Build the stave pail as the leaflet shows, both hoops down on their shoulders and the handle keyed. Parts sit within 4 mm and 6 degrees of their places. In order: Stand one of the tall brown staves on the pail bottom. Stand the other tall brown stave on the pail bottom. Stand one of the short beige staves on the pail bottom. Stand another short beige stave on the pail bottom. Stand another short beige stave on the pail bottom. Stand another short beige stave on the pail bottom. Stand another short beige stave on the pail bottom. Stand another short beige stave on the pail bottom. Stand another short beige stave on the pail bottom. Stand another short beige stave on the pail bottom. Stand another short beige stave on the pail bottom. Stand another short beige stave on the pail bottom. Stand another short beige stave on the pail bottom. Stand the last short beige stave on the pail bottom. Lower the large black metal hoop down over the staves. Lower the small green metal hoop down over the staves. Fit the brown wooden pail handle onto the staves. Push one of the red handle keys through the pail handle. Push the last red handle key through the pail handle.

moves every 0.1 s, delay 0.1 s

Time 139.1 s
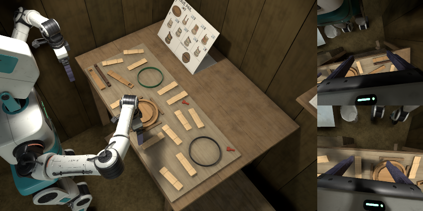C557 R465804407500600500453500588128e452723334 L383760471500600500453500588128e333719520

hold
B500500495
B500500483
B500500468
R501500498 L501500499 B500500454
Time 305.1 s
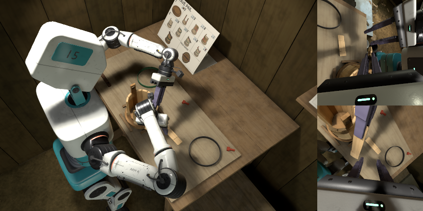C557 R498783394518597517597485483051e502718310 L487769419475576440442439446010e438723496

R518519491499483505500 L467483505516501493500
R517522498500483505500 L464489505516501494500
R515523506501482504500 L463498505516501494500e476468502
R513523512501482504500 L463507505516502494500e478471500
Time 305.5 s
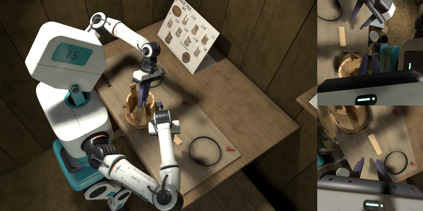C557 R505793393505598520599492510045e502728304 L471764421485591461435461434010e427707499

R510522516502483504500 L465516505515502494500e481476497
R507521520502483504500e511501516 L468522505515501494500
R505520522503483504500e512501519 L471527505516501494500
R505519523504483504500e512502520 L476529505516501494500
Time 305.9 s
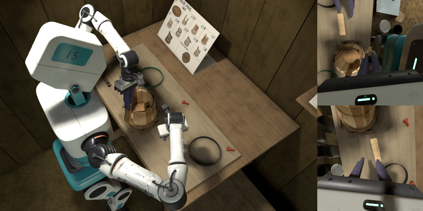C557 R509802401493597523593498536045e507729312 L457773423494599485431485429010e420697496

R504518524505483504500 L487528508513501495500
R503516524505483503500 L499525512510501496500
R502513522504486503500 L507522515
R501510517504489502500 L511517515
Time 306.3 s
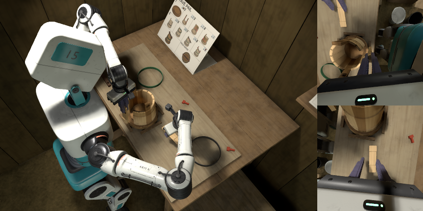C557 R510809411481595525582501558045e513731321 L455785428500600500430500429010e421694491

R500506511503493501500 L511513512500500500500
R500503505 L509510508
L506506505
R500500500500500500500
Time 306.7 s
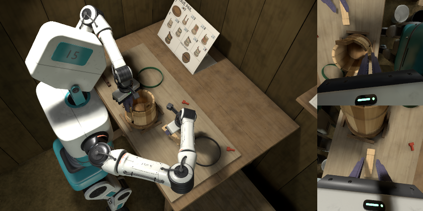C557 R511811414479594526578500563045e514732324 L459790432500600500430500429010e423697493

L501500501
hold
hold
L500500500
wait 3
R499507500 L503503501
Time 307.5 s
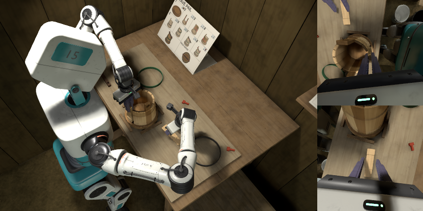C557 R511811414478594526578500563045e514732324 L459790433500600500430500429010e423697493

R499515500 L505506502500499501500
R499519500501499500500 L504506501
R500518499 L502505501
R500514499500500500500 L500505500
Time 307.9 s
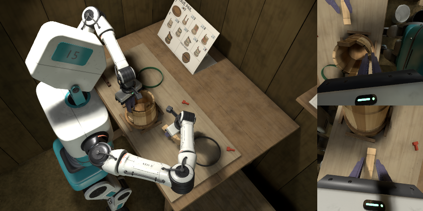C557 R510819414478594527577500563045e515735324 L461792433499600500430499428010e424698493

R500510500500500500460 L499506500
R500506501500500500460 L500507500
R500502500500500500460 L500508500
R500500500500500500465 L500506500
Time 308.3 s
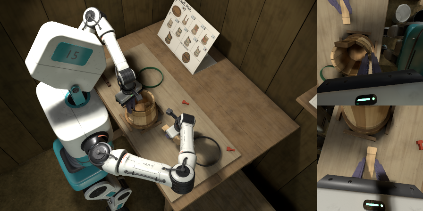C557 R510821414478594527577500563032e515737325 L460795433499600500430499428010e426700493

L500503500
hold
hold
L500500500
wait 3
R500495500 L500500500500500500515
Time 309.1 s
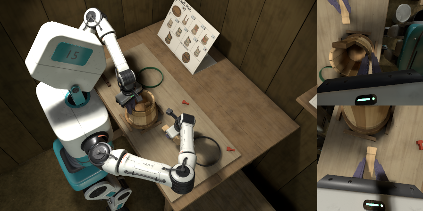C557 R510821414478594527577500563032e515737325 L460796433499600500430499428010e426700493

R500489500 L500500500500500500513
R500484500e498491497
R500482500e498490498
R499481499500496498500
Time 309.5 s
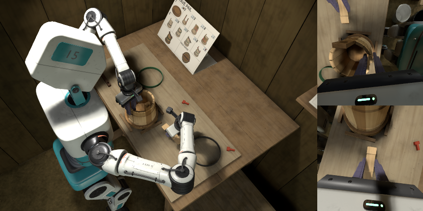C557 R510816414478594527577500563032e514734324 L460796433499600500430499428025e426700493

R498481498501491495500
R496483495502487493500
R495485494502485492500
R495487494501484492500
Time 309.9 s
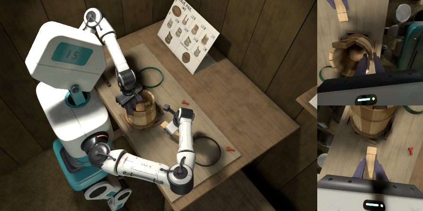C557 R509808413482595526567492574032e513731321 L460796433499600500430499428023e426700493

R495487494501483492500
R494487493501483492500
R494486493501484492500 L500499500
R494486494500484492500 L500494500
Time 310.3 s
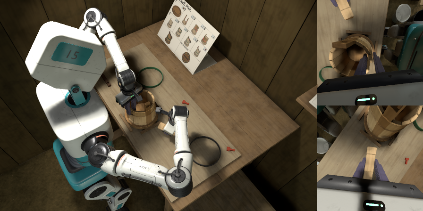C557 R507802410489596524544483588032e511729319 L460796433499600500430499428023e426700493

R494487494500484492500e496490498 L500488500
R494487494500483493500 L500482500
R494486493499483493500 L500478499
R494487494499484493500 L502477494496500502500
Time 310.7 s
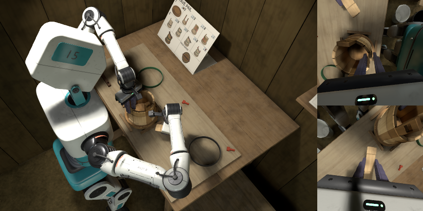C557 R504796407495597522518480596032e510725318 L460790433499600500430499428023e423698494

R494487494499484492500 L506478487491499505506
R495486494499483493500 L512482480487497507500e507510504
R495486493498483493500 L517484474485497507500
R494487493498484493500 L520484472484497507500
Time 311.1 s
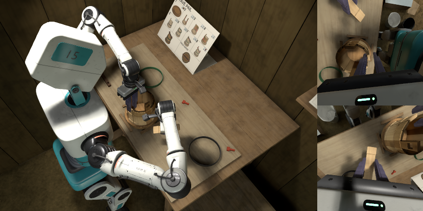C557 R501790404501598520490481598032e508723317 L464781426492599485433483428029e426702495

R494487494498484493500 L522483475483497508500
R495486494497483493500 L524482478483497508500
R495486494497483493500 L526482482484497508500
R494486494497483493500 L527481486485498508500
